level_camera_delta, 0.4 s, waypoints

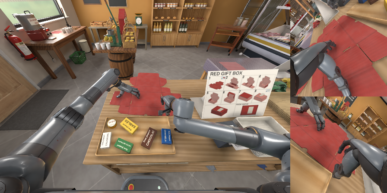R 124 484 370, -1 99 15, -10 -15 98, 24, tips 17 18 107, 26 73 109, 6 44 75, -13 40 67. L -133 558 529, 1 100 1, -100 1 -1, 96, tips 17 37 106, 32 -129 106, 6 -131 107, -20 -130 104. Base. Head 0 46. Camera 1378, 0 72 70, 100 0 0

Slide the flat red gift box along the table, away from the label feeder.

R540531499499486500501t500500500i500500500m500500500r500500500 L496507500499500503500t500500500i500500501m500509505r500500500 B500500500 E500500
